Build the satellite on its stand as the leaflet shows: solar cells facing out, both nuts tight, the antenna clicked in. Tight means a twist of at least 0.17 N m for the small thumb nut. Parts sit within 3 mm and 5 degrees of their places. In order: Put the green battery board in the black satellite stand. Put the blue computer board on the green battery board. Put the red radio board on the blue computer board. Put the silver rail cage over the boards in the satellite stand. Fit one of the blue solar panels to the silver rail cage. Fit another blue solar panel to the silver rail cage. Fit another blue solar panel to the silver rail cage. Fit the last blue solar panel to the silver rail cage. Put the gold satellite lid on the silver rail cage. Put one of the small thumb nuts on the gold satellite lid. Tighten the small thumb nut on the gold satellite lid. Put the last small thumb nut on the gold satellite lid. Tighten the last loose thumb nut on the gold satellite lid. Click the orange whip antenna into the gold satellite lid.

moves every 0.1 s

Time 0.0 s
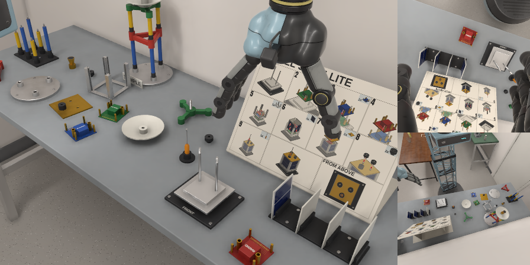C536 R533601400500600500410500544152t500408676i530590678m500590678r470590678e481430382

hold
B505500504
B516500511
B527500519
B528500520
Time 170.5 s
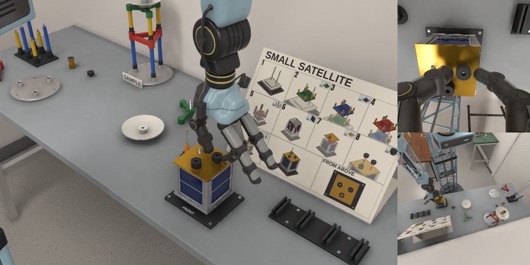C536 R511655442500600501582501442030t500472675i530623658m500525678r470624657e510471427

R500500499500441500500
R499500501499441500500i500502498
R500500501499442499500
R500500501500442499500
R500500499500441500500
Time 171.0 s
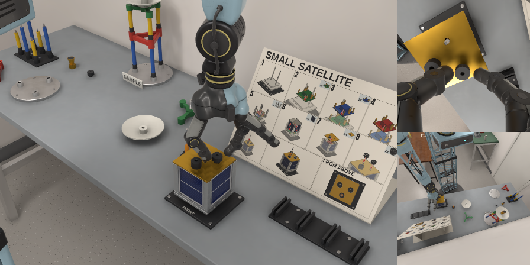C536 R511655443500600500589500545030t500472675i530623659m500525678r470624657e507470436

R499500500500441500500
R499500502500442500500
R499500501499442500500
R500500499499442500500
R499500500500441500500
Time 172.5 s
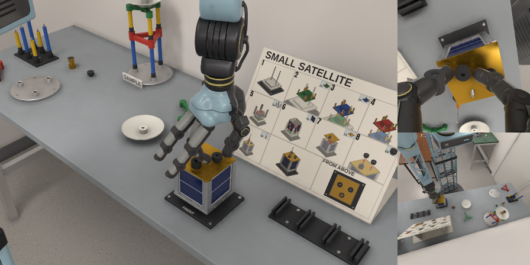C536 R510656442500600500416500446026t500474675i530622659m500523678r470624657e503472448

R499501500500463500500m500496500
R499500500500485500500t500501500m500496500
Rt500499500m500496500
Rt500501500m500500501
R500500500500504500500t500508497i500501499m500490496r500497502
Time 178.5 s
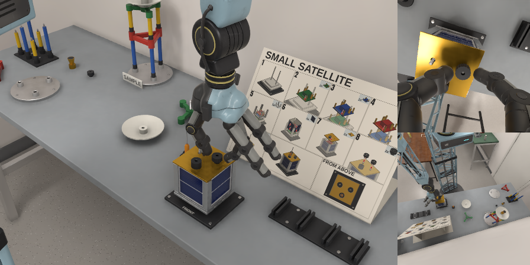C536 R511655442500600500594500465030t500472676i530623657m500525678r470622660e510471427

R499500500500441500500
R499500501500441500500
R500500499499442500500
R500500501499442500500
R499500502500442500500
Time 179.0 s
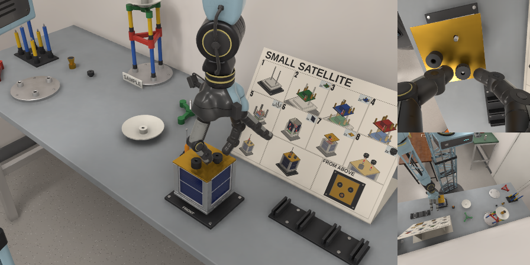C536 R511655443500600500575500566030t500472676i530625657m500525678r470622659e507470437

R499500500500442500500
R500500499500441500500
R500500501500441500500
R499500501500442499500
R499500500500442499500
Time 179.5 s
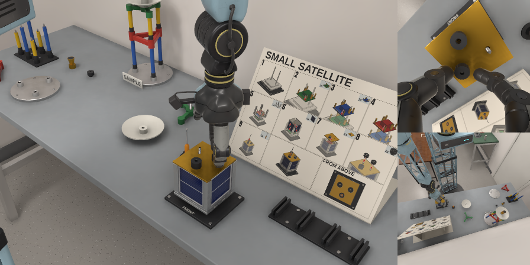C536 R510655443500600500477500597030t500472676i530625657m500525678r470622659e506470440

R499500499500441500500
R500500500499441500500
R500500499500442500500
R499499500500442500500e498500505
R500500499500442500500
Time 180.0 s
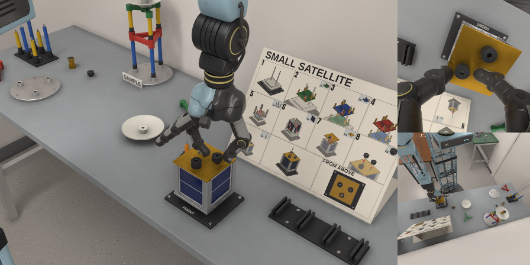C536 R510655442500600500403500525030t500472676i530625657m500525678r470622659e505470443

R500502499500441499500
R500504500500441499500t500503500m500498500r500502498
R499503500500442500500t500506500m500495500e496504513
R500502499500447500500
R500501498500468500500t500506500m500495500r500503497
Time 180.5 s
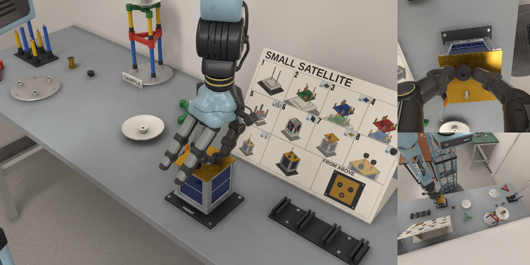C536 R510656442500600500428500431022t500476676i530625657m500521678r470621660e503472449

R499501500500489500500t500500499m500495500
Rt500502499m500499499
Rt500511496i500496503m500486495r500501499
R499500500500507500500t500519493i500493506m500475489r500498502
R499500501499527500500t500524490i500493506m500469485r500494505
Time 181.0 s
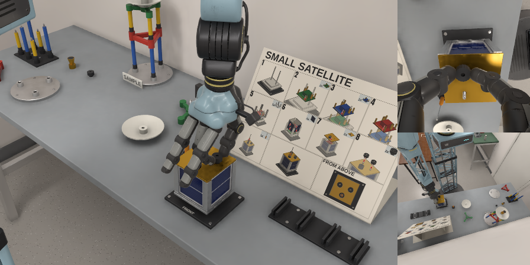C536 R510657442500600500425500434018t500477676i530621660m500519677r470619662e502472450

R499500501500548500500i500492506r500492506
R499500500500558500500i500492506m500469485r500492506
R499500501500560500500i500492506r500493505
R499500501500560500500i500492505r500494504
R499499501500560500500i500492505r500495503
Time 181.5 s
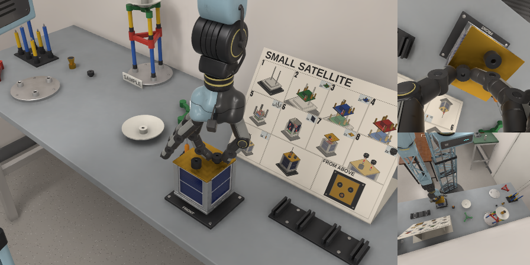C536 R510657442500600500405500531018t500478676i530609669m500518677r470609670e504472445

R500500501500559500500i500492505r500496503
R500500501500559500500i500492505r500496502
R500499501500559500500i500492504
R500500501501559500500r500499500
R500500501501559500500r500497501
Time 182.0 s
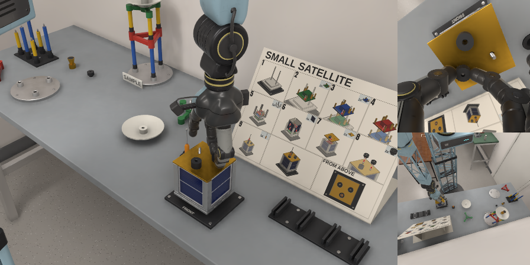C536 R510657443500600500483500599018t500478676i530598675m500518677r470604672e506472442

R501500501500559500500i500496502r500495502
R501500501500559500500
R501500500500559500500r500494503
R501500500500559500500e504500488
R501500500500559500500
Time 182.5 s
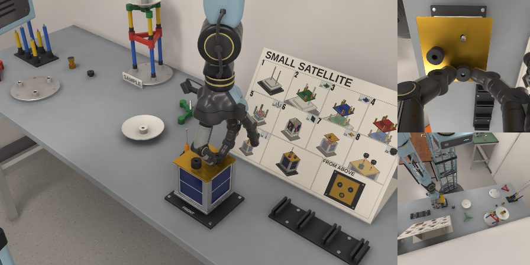C536 R511657443500600500573500568018t500478676i530595677m500518677r470596676e507472439

R501500500500565500500
R500500500501570500500
R500500499501564500500
R500500499500559500500
R500500500500558500500
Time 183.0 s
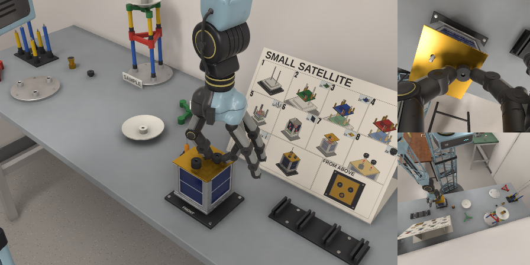C536 R511657442500600499591500459018t500478676i530595677m500519677r470596676e511473429

R500500500500558500500
R500499499501555500500
R500500499501553500500
R499500499501550500500
R499499499501548500500
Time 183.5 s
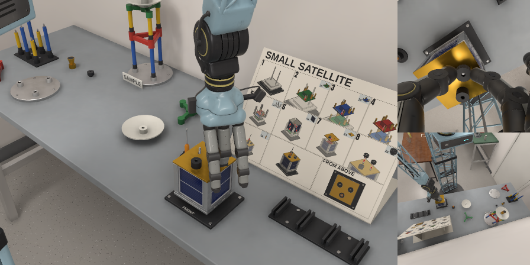C536 R511657442500600500517500401017t500478675i530595677m500519677r470596676e516477407

R499500499500547500500e505513464
R499500500500546500500
R499500500500545500500e504514466
R499500500501545500500
R499500500501546500500
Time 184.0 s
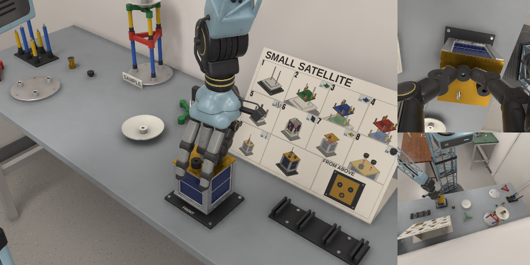C536 R510657442500600500437500422017t500478675i530595677m500519677r470596676e518485390

R499500500500546499500t500516494m500478490r500499500
R499500500500545500500t500505499m500493498e500515474
R499500500500545500500t500499500m500500501r500501500
R499500500501536500500m500501500r500501500
R499500500500518499500t500500499
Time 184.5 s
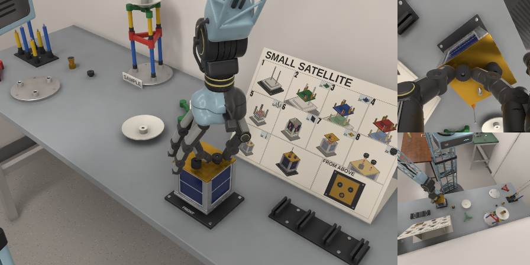C536 R510657442500600500401500484022t500475676i530595677m500520678r470596676e518492378

Rt500500499m500501499
Rt500497499m500503499
Rm500504500
Rt500497500m500503500
R500499500500490500500t500499500e500498502
R500498500500473500500
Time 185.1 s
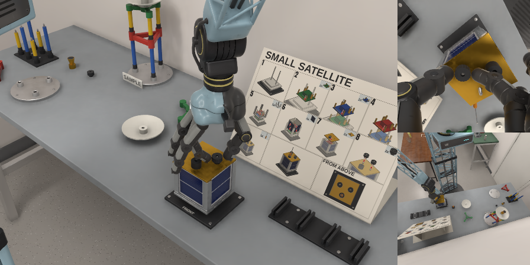C536 R510657442500600500402500480026t500472675i530595677m500522677r470596676e519492378

R500497500500460500500t500501500m500503501
R500497500500456500500e499483522
R500497500500455500500i500510495r500509495
R500497499500455500500t500500501i500517491r500517490e498485523
R500498500500455500500i500521487r500522486
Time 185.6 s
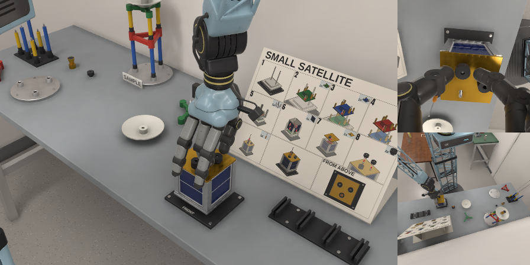C536 R510655442500600500444500417028t500473675i530602673m500525678r470603672e518483389

R500499500500455500500i500519487e497487526
R501500500500454500500t500499500i500513490r500513490e497488527
R501500500500454500500i500509492m500501500e496488529
R501499501499453500500i500505495r500506495e495488533
R500500501499453500500
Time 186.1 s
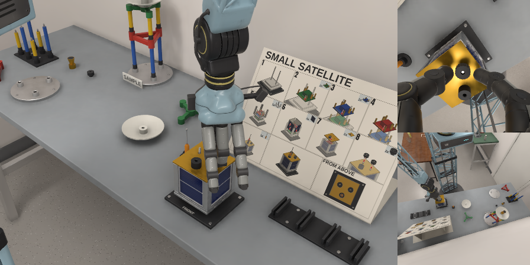C536 R511655442500600500524500403030t500472676i530622659m500525678r470623658e516477404

R500500501500452500500
R500499501500450500500i500501499e491488542
R500499501500447500500i500501500e489489546
R500499501499444500500e488491546
R500500500499443500500
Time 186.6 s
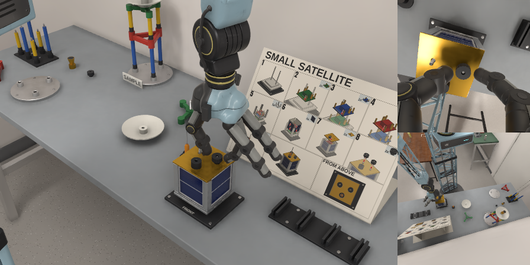C536 R511655443500600501593500463030t500472676i530626656m500526678r470624657e511471425

R500500500499443500500
R500500500500443500500
R499500501500443500500
R499500500499443500500
R499500500499443500500
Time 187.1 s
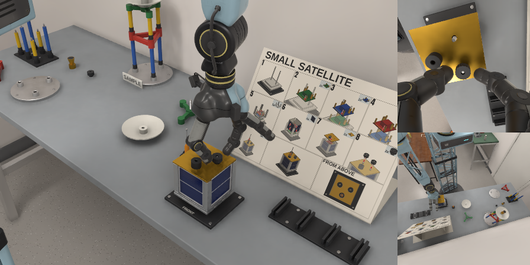C536 R511655443500600500578500563030t500472676i530625657m500526678r470624657e507470436

R499500501500443500500
R500500500500443500500
R500500500500443500500
R499500501500443500500
R499500500500443500500
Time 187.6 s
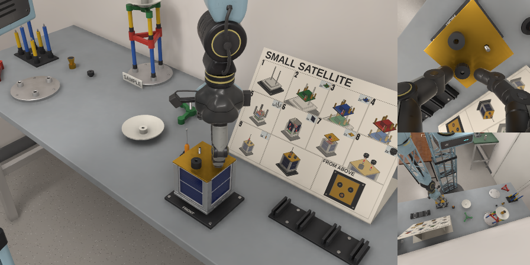C536 R510655443500600500484500599030t500472676i530625657m500526678r470624657e506470440

R499500499500443499500
R500500499500443499500
R499501500500443500500
R499503500500443500500t500501500m500499500
R500504500500443500500t500505500m500496500e499504507
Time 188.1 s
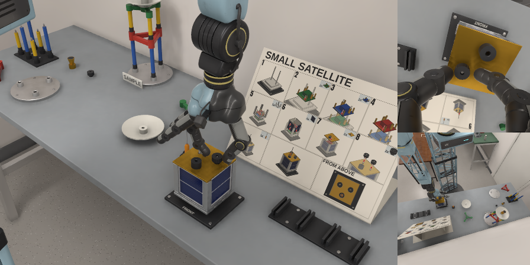C536 R510656442500600500406500535030t500472676i530625657m500526678r470624657e505471443

R500503500500445500500m500495500e499503507
R500501500500462500500t500505500m500495500
Rt500500499m500495500
R499500500500498499500t500499500m500495500
Rt500503499m500496499
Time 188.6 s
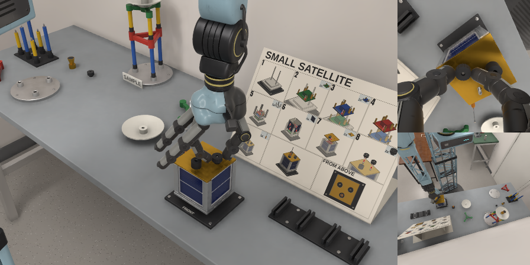C536 R510657442500600500402500480022t500475676i530625657m500520678r470624657e504472445

Rt500513496i500497503m500485494r500495504
R500500500500502500500t500521492i500493506m500475488r500493506
R500500500500520500500t500524491i500491508m500470485r500493506
R500500500500543500500t500523491i500492507m500470485r500492506
R500500500500556500500i500492506r500492506
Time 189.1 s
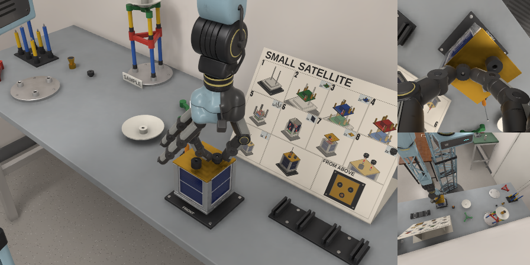C536 R510657443501600500400500510018t500477675i530617664m500518677r470617663e505472445

R500500500500559501500i500492506r500492506
R500500500500560501500i500494504r500492505
R500500500500559500500i500494504r500492505
R499500501500559500500i500497502r500492505
R499500501500559500500i500496502r500492505
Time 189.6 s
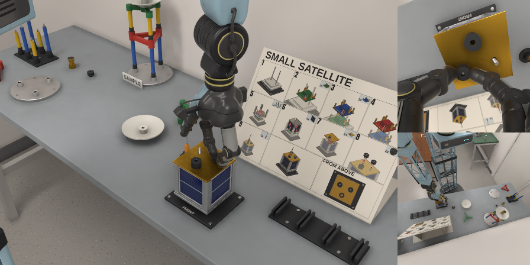C536 R511657443500600500462500593018t500477675i530608670m500518677r470605671e506472441

R500500501500559500500
R500500500500559500500
R500500500500559500500i500496502r500499500e504500488
R500500500501558500500i500495503
R500499500501564500500
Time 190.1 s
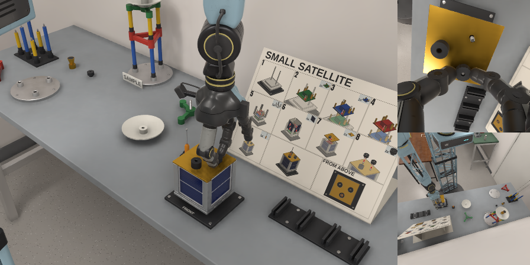C536 R511657442500600500558500581018t500477675i530602673m500518677r470599675e508472437

R500500500500568500500i500496502r500498501
R500500500500563500500
R500499501500559500500
R500500500501559500500
R500500500501558500500i500498500r500498500
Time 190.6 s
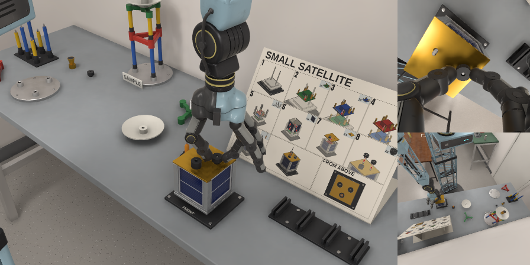C536 R511657442500600500598500479018t500478675i530598675m500518677r470597676e511473428

R500499500501556500500
R500500500500553500500
R500500500500551500500i500498501m500469485r500499500e509511456
R500500500501549500500
R500500500501548500500
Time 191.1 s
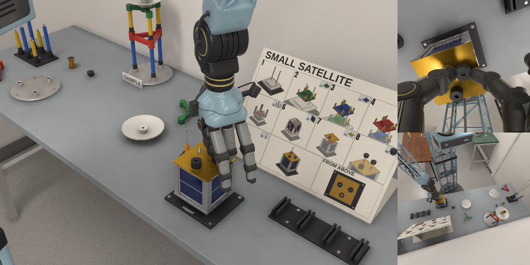C536 R510657442500600500538500407017t500478675i530595676m500519677r470595676e516478405

R500500500500546500500e505514464
R500500500500545500500
R500500500501545500500
R499500500501546500500e502514470
R499500500500546499500
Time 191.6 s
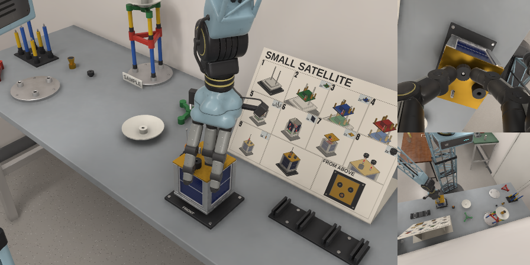C536 R510657442500600500456500410018t500478675i530594676m500519677r470594676e518485389

R499500500500546500500
R499500500500546500500e500516473
R499500500500546500500
R499500500500545500500
R499500500500545500500e499517476
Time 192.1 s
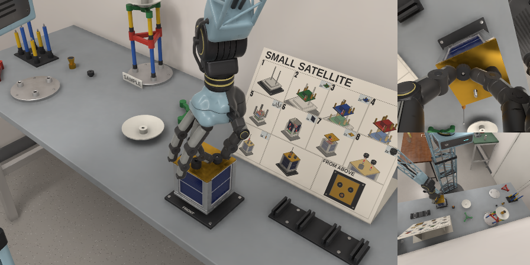C536 R510657442500600500404500472018t500478676i530594676m500519677r470594676e519493377

R499500500500546500500
R499500500500546500500
R499500500500543500500e497517478
R499500500500528499500
hold
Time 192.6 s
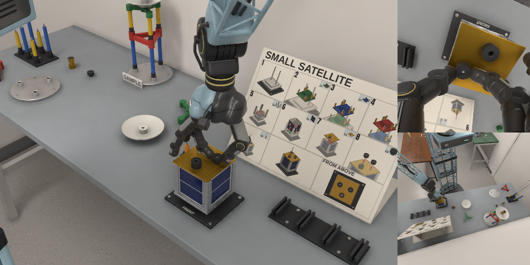C536 R511657443500600500410500543017t500478676i530594676m500518677r470594676e518501366

R497500498500502500500
hold
hold
R497500498500516500500
R498500498500529500500
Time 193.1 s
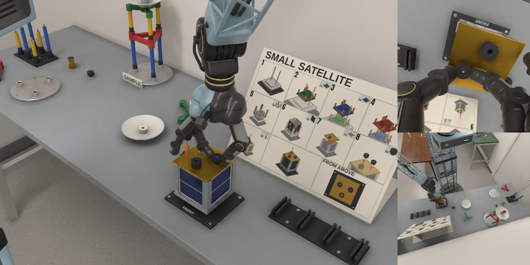C536 R511657443500600500414500551017t500478676i530594676m500518677r470594676e517502365

R497501497500523500500
R498501499500509500500
hold
R498500499
Rt500517494m500476490
